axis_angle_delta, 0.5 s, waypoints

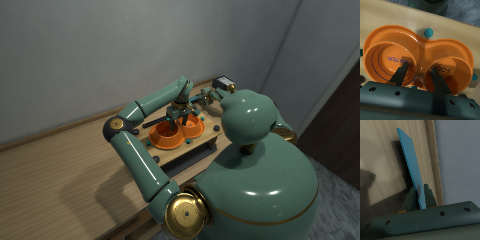R 739 -388 45, 82 0 -57, 57 0 82, 20. L 458 -1 187, 0 0 -100, 0 100 0, 58. Base. Camera -14 386 772, 57 -48 -67, -58 -81 8

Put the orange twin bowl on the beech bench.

right position: 0.0 0.0 0.1; rotation: 0.41 0.91 -0.02 0.4; gripper: 2.0
left position: 0.0 0.0 0.1; gripper: 2.4
base: 0.0 0.0 0.0
